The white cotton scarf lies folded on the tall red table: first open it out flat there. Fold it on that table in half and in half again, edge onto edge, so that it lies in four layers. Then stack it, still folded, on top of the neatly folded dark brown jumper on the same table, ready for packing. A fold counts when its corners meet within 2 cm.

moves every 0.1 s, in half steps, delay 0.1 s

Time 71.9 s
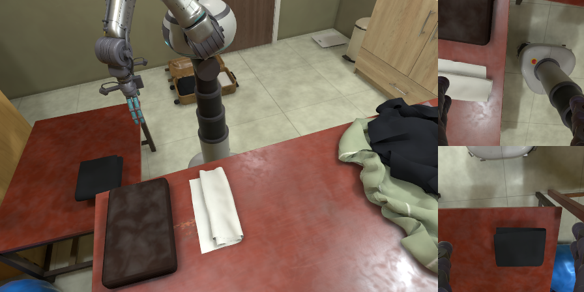C548 R414625448500600500529500404083t500450596i508549597m492549597e418547491 L435607390500600500471500596083t500550596i508451597m492451597e455528428

hold
R500504500 L500504500
R500516500e500516500 L500516500e500516500
R500532500e500532500 L500532500e502534501
R502544501e500544500 L502544501e500544500
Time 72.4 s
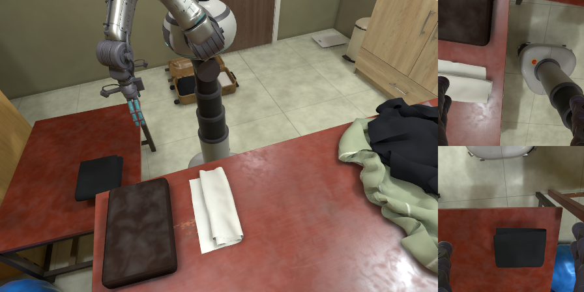C548 R414629448500600500529500404083t500450596i508549597m492549597e418551491 L435611390500600500471500596083t500550596i508451597m492451597e455532427

R500552500e499548496 L502552501e496546494
R500548500e499544497 L500548500e497544497
R500544500e500542500 L500544500e499542497
R502538501e499540502 L500538500e502540501
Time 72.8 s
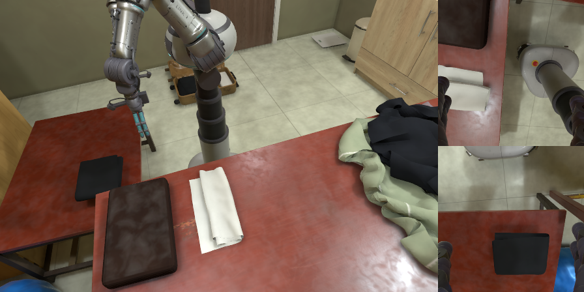C548 R414640448500600500529500404083t500450596i508549597m492549597e417561490 L435622390500600500471500596083t500550596i508451597m492451597e455542427

R502538501e499540502 L500538500e501540503
R500540500e500540500 L500538500e501540503
R500540500e500540500 L500540500e500540500
R500532500e501536503 L500534500e503538503
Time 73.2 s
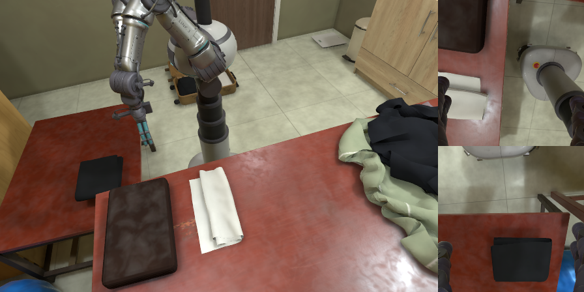C548 R414649448500600500529500404083t500450596i508549597m492549597e417570490 L435631390500600500471500596083t500550596i508451597m492451597e455550427

R500518500e502526505 L500520500e506530508
R500506500
hold
hold
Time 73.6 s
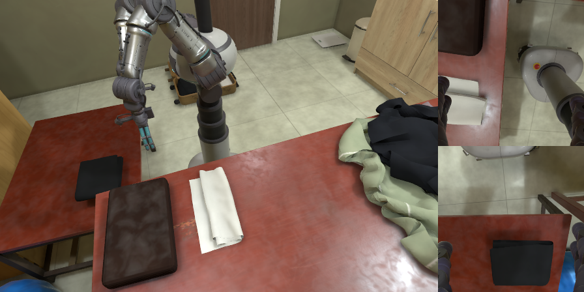C548 R414651448500600500529500404083t500450596i508549597m492549597e418573491 L435633390500600500471500596083t500550596i508451597m492451597e455554428

hold
L501500503
L510506495500492500500t500496500i500504500m500504500
L526518481500478500500t500493500i500507500m500507500
L535526472500466500500t500490500i500510500m500510500
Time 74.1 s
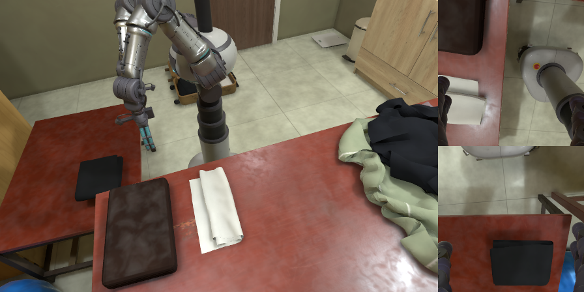C548 R414651448500600500529500404083t500450596i508549597m492549597e418573491 L437634389500600500467500594083t500548596i508453597m492453597e455555426

L538528471500464500500t500490500i500510500m500510500
L540530472500464500500t500491500i500510500m500510500
L539530469500464500500t500493500i500504500m500504500
L539530469500464500500t500497500i500501500m500501500
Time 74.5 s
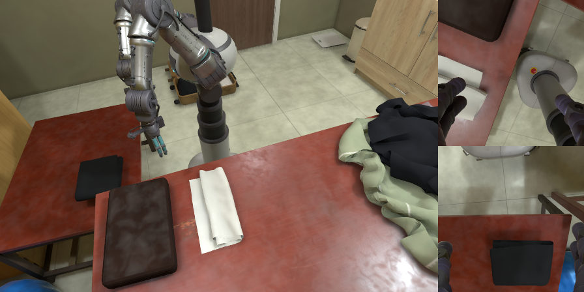C548 R414651448500600500529500404083t500450596i508549597m492549597e418573491 L444640384500600500446500584063t500537596i508464597m492464597e455556420

L538528471498464499500t500494501i500508500m500508500
L538528471498464499500t500505500i500501500m500501500
L538528471500464500500t500502500i500501500m500501500
L538528471500464500500t500498500i500502500m500502500
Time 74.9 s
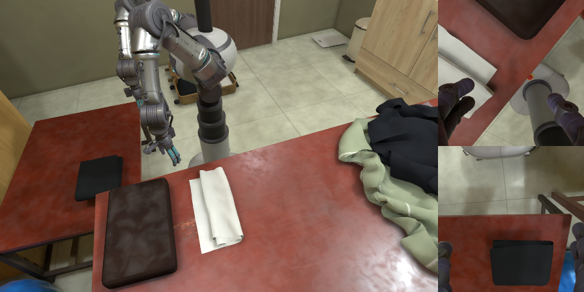C548 R414651448500600500529500404083t500450596i508549597m492549597e418573491 L453647376500600500423500564055t500535597i508469597m492469597e455560408

L538528471500464500500t500498499i500499500m500499500
L538530471500464500500
L539530469500464500500
L540528470500464500500
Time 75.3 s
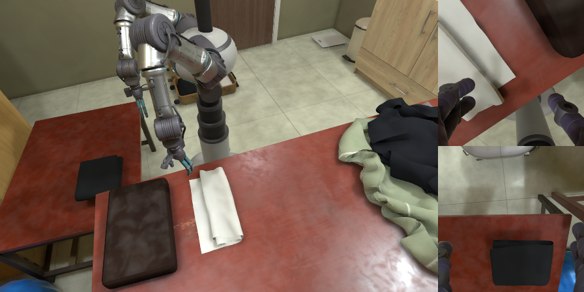C548 R414651448500600500529500404083t500450596i508549597m492549597e418573491 L461653370500600500409500541054t500533596i508468597m492468597e458564398

L540528472500464500500
L538528471498464499500
L538528471498464499500
L538528471500464500500
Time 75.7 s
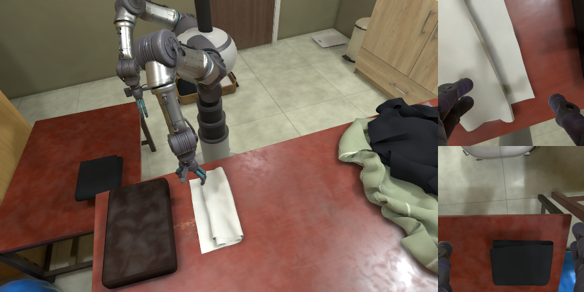C548 R414651448500600500529500404083t500450596i508549597m492549597e418573491 L469659364500600500402500518055t500534596i508467597m492467597e460568392

L540528472500464500500
L538528471500464500500
L538528471500464500500
L529522478500472500500
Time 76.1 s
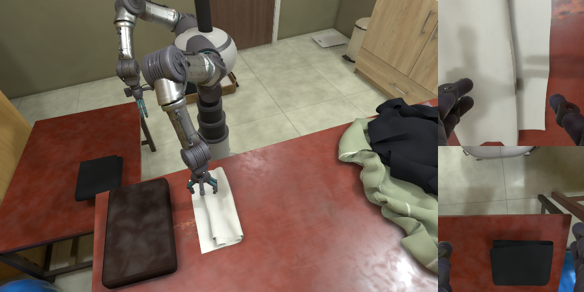C548 R414651448500600500529500404083t500450596i508549597m492549597e418573491 L478666357500600500401500487055t500534596i508467597m492467597e465577383

L514510490
L503502497
hold
hold
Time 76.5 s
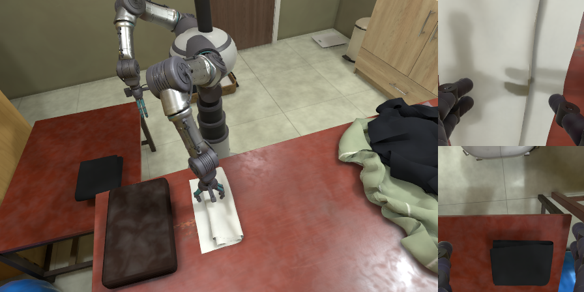C548 R414651448500600500529500404083t500450596i508549597m492549597e418573491 L481668354500600500402500478055t500534596i508467597m492467597e466579382

L499516502
L499534502
L500540500
L500534500
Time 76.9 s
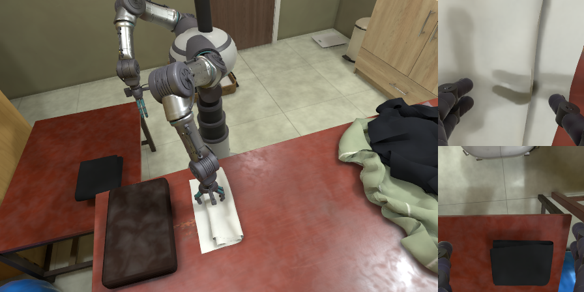C548 R414651448500600500529500404083t500450596i508549597m492549597e418573491 L481674355500600500402500478055t500534596i508467597m492467597e467583379

L500520500
hold
hold
hold
L502502501
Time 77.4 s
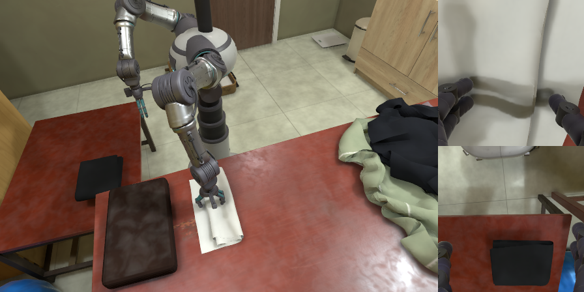C548 R414651448500600500529500404083t500450596i508549597m492549597e418573491 L481676355500600500402500478055t500534596i508467597m492467597e468585378

L502506501
hold
hold
hold
L499504502
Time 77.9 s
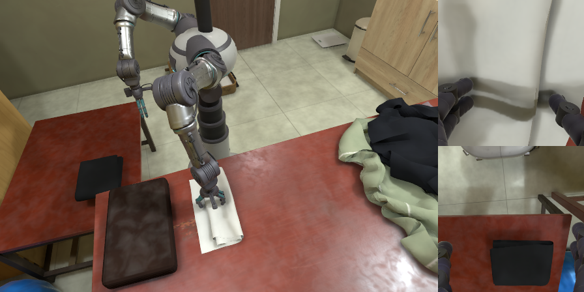C548 R414651448500600500529500404083t500450596i508549597m492549597e418573491 L481677355500600500402500478055t500534596i508467597m492467597e468585378

L500506500i500500499
L500506500
hold
hold
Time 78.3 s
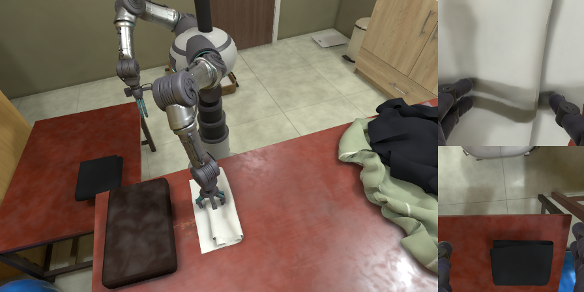C548 R414651448500600500529500404083t500450596i508549597m492549597e418573491 L481678355500600500402501478055t500534596i508467596m492467597e468586377

hold
L500502500i500500501
L500500500
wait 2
Lt500498500i500502500m500502500
Lt500495500i500505500m500505500
hold
Li500505500m500505500
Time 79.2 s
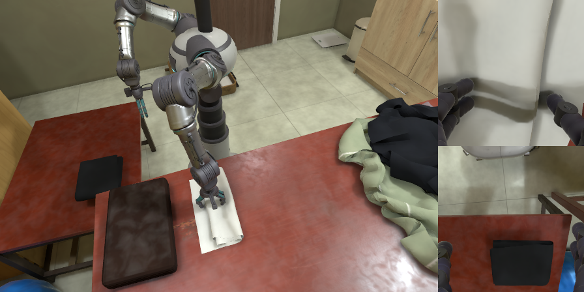C548 R414651448500600500529500404083t500450596i508549597m492549597e418573491 L481678355500600500402500478050t500530596i508469597m492469597e468586378

Lt500498500i500505500m500505500
Li500505500m500505500
Lt500498500i500505500m500505500
Lt500497500i500505500m500505500
Lt500495500i500505500m500505500
Lt500495500i500505500m500505500
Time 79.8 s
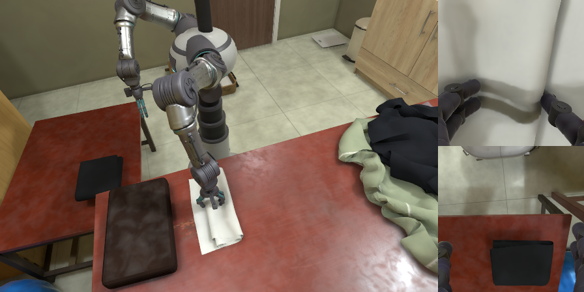C548 R414651448500600500529500404083t500450596i508549597m492549597e418573491 L481678355500600500402500478041t500526596i508474596m492474596e468586378

Lt500495500i500505500m500505500
Lt500495500i500505500m500505500
Lt500495500i500505500m500505500
Lt500495500m500505500
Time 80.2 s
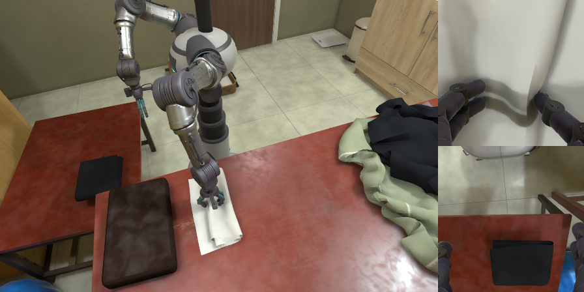C548 R414651448500600500529500404083t500450596i508549597m492549597e418573491 L481678355500600500402500478032t500521596i508477596m492477597e468586378

Lt500495500i500505500m500505500
Lt500495500m500505500
Lt500495500i500505500m500505500
Lt500495500m500505500
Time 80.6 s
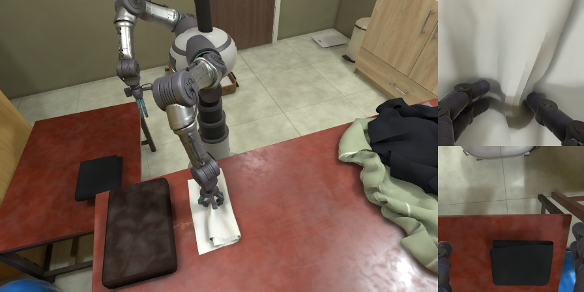C548 R414651448500600500529500404083t500450596i508549597m492549597e418573491 L481678355500600500402500478024t500516596i508480597m492480597e468586378

Lt500494500i500505500m500505500
Lt500494500m500505500
Lt500494499i500505500m500505500
Lt500493499i500505500m500505500
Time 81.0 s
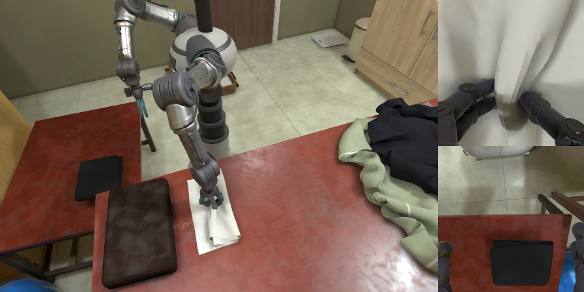C548 R414651448500600500529500404083t500450596i508549597m492549597e418573491 L481678355500600500402500478017t500511597i508483597m492484597e468586378

Lt500493499i500505500m500505500
Li500505500m500505500
Lt500495500i500505500m500506500
Lt500494500i500506500
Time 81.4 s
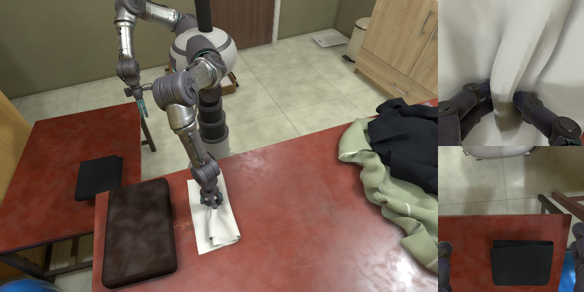C548 R414651448500600500529500404083t500450596i508549597m492549597e418573491 L481677355500600500402500478010t500507597i508485597m492485597e468586378

Lm500507499
Lt500493499i500507499m500508499
Lt500498499i500508499
Lt500498498m500508499
Lt500496498i500504499m500504499
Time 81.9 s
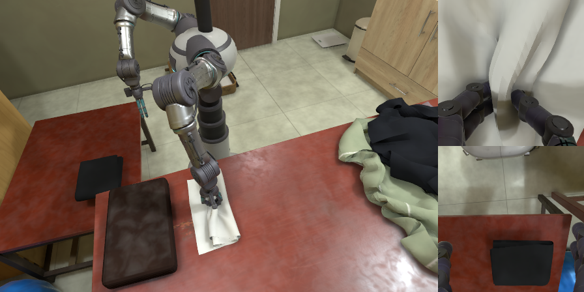C548 R414651448500600500529500404083t500450596i508549597m492549597e418573491 L481677355500600500402500478007t500506598i508488598m492488598e468585378

Lt500480488i500515493m500515493
Lt500469474i500525485m500525485
Lt500465461i500532477m500532477
Lt500467463i500531479m500531478
hold
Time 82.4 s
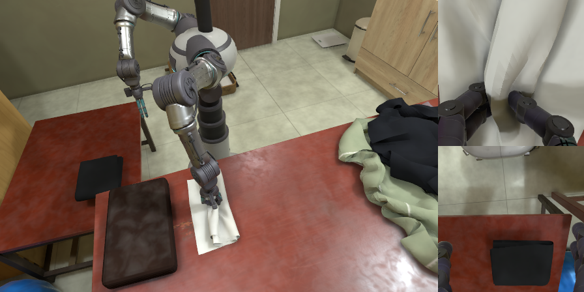C548 R414651448500600500529500404083t500450596i508549597m492549597e418573491 L481677355500600500402500478001t500502596i508489597m492490597e468585378

Li500530479
hold
Lt500468464
L502498501
L521474505
L547448510
L567448515m500530479
L578466519
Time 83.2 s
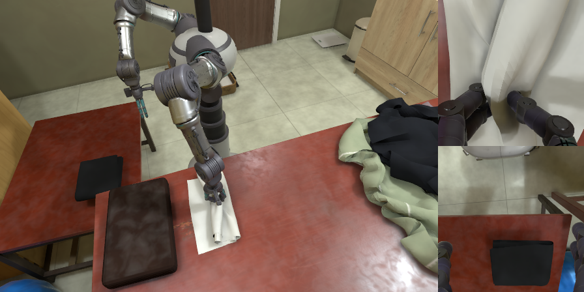C548 R414651448500600500529500404083t500450596i508549597m492549597e418573491 L488670356500600500402500478001t500502596i508489597m492490597e473579379

L586492522
L586512520
L578536519
L566548517e550544479
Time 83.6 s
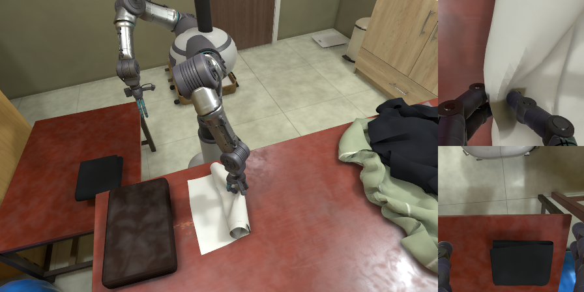C548 R414651448500600500529500404083t500450596i508549597m492549597e418573491 L506670360500600500402500478001t500502596i508489597m492490597e487580377

L539534510
L514512503
hold
hold
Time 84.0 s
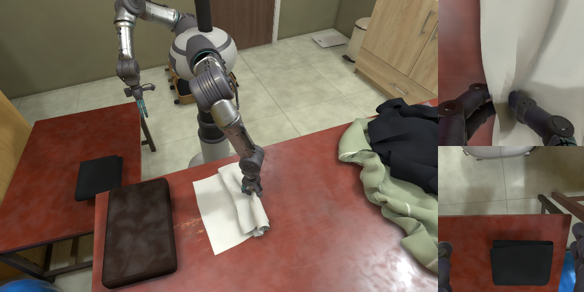C548 R414651448500600500529500404083t500450596i508549597m492549597e418573491 L513676362500600500402500478001t500502596i508489596m492490597e490584376

hold
Lt500470469i500527483m500527482
Lt500484487i500512494m500512494
Lt500506499i500489501m500488501
Lt500531500i500478500m500478500
Lt500536500i500476499m500476499
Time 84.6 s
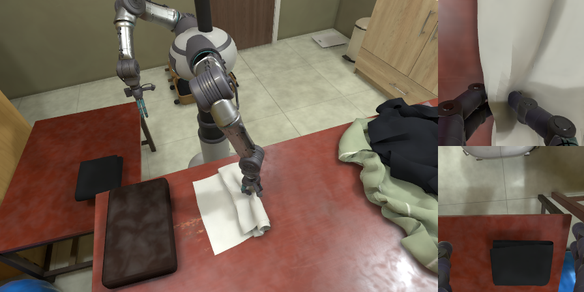C548 R414651448500600500529500404083t500450596i508549597m492549597e418573491 L513676362500600500402500478007t500504595i508485597m492486597e490584376

Lt500528500i500484499m500483499
Lt500510499i500494499m500493499
Li500499500m500499500
L500484500
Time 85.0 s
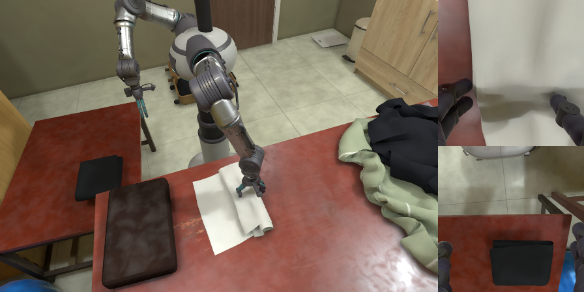C548 R414651448500600500529500404083t500450596i508549597m492549597e418573491 L513676362500600500402500478057t500535596i508467596m492466597e490584376

L498452499t500499500
L484440498500496500500
L455462497500488500500
L446488496500486500500
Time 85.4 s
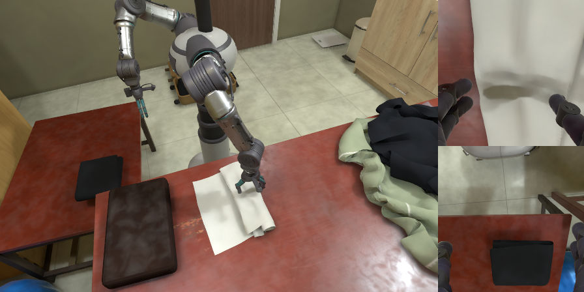C548 R414651448500600500529500404083t500450596i508549597m492549597e418573491 L510667361500600500403500476056t500534596i508467597m492467597e483577379

L469498498
hold
L500500500
hold
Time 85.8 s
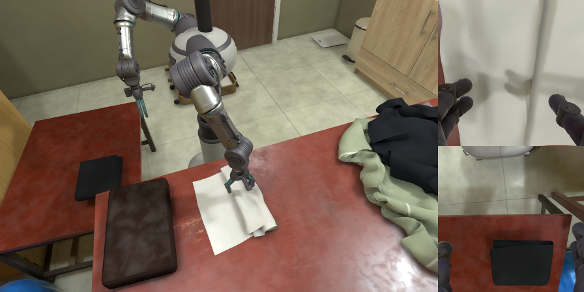C548 R414651448500600500529500404083t500450596i508549597m492549597e418573491 L504666361500600500404500471055t500534596i508467597m492467597e480577379

hold
hold
hold
hold
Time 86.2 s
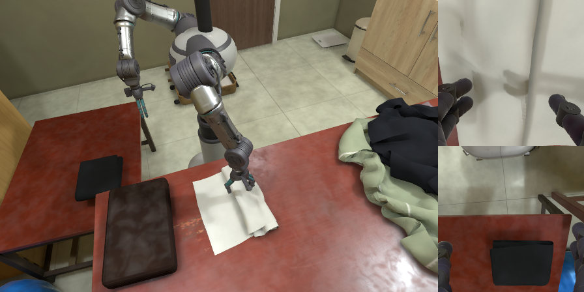C548 R414651448500600500529500404083t500450596i508549597m492549597e418573491 L504667361500600500404500471055t500534596i508467597m492467597e480577379

hold
hold
hold
L496522501
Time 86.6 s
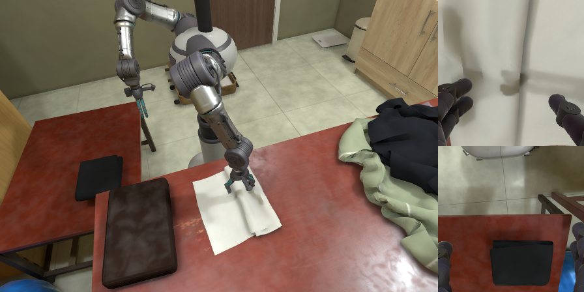C548 R414651448500600500529500404083t500450596i508549597m492549597e418573491 L504667361500600500404500471055t500534596i508467597m492467597e480577379

L491546501
L493554502
L497546501
L500526500
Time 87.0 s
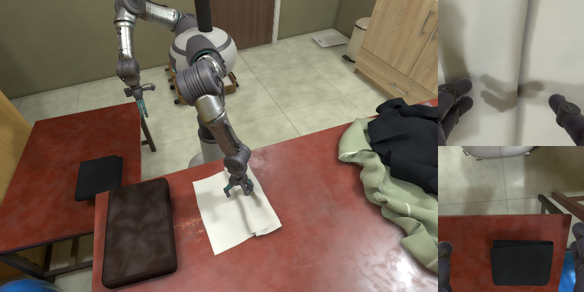C548 R414651448500600500529500404083t500450596i508549597m492549597e418573491 L503676361500600500404500471055t500534596i508467597m492467597e485583376

L500508500
hold
hold
hold
